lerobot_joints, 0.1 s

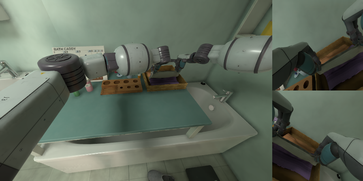R joints -40 121 58 92 56 -33 57, 905 -412 140, 26 0 -97, 97 0 26, 0, tips 20 46 153, 30 64 155, 6 63 154. L joints 119 4 -92 76 36 -74 81, 905 -219 139, 26 -1 -97, -97 0 -26, 0, tips 22 -46 153, 30 -67 155, 6 -65 155. Torso joints 371. Base. Head -6 41. Camera 239 -8 528, 75 -7 -66, -10 -100 0
{"right_j1.pos": -39.5, "right_j2.pos": 120.6, "right_j3.pos": 57.8, "right_j4.pos": 92.2, "right_j5.pos": 55.6, "right_j6.pos": -33.2, "right_j7.pos": 57.0, "right_grip.pos": 0, "right_thumb_x.pos": 19.9, "right_thumb_y.pos": 46.4, "right_thumb_z.pos": 153.3, "right_index_x.pos": 29.5, "right_index_y.pos": 64.4, "right_index_z.pos": 155.3, "right_middle_x.pos": 6.1, "right_middle_y.pos": 62.8, "right_middle_z.pos": 153.8, "left_j1.pos": 118.8, "left_j2.pos": 4.1, "left_j3.pos": -92.0, "left_j4.pos": 75.8, "left_j5.pos": 36.5, "left_j6.pos": -73.8, "left_j7.pos": 81.2, "left_grip.pos": 0, "left_thumb_x.pos": 22.0, "left_thumb_y.pos": -46.5, "left_thumb_z.pos": 153.3, "left_index_x.pos": 30.0, "left_index_y.pos": -67.2, "left_index_z.pos": 155.3, "left_middle_x.pos": 6.1, "left_middle_y.pos": -65.3, "left_middle_z.pos": 154.7, "t1.pos": 370.6, "forward.pos": 0.0, "left.pos": 0.0, "turn_left.pos": 0.0, "pan.pos": -5.7, "tilt.pos": 41.4}

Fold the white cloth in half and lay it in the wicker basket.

{"right_j1.pos": -40.2, "right_j2.pos": 119.6, "right_j3.pos": 57.7, "right_j4.pos": 93.7, "right_j5.pos": 53.6, "right_j6.pos": -33.3, "right_j7.pos": 58.6, "right_grip.pos": 0, "right_thumb_x.pos": 25.8, "right_thumb_y.pos": 81.3, "right_thumb_z.pos": 137.9, "right_index_x.pos": 28.0, "right_index_y.pos": 40.7, "right_index_z.pos": 143.4, "right_middle_x.pos": 6.9, "right_middle_y.pos": 53.4, "right_middle_z.pos": 148.3, "left_j1.pos": 118.1, "left_j2.pos": 4.5, "left_j3.pos": -92.4, "left_j4.pos": 77.4, "left_j5.pos": 35.7, "left_j6.pos": -74.5, "left_j7.pos": 82.3, "left_grip.pos": 0, "left_thumb_x.pos": 25.7, "left_thumb_y.pos": -81.1, "left_thumb_z.pos": 137.7, "left_index_x.pos": 28.4, "left_index_y.pos": -43.2, "left_index_z.pos": 144.2, "left_middle_x.pos": 6.7, "left_middle_y.pos": -53.9, "left_middle_z.pos": 148.5, "t1.pos": 370.9, "forward.pos": 0.0, "left.pos": 0.0, "turn_left.pos": 0.0, "pan.pos": -5.7, "tilt.pos": 41.4}
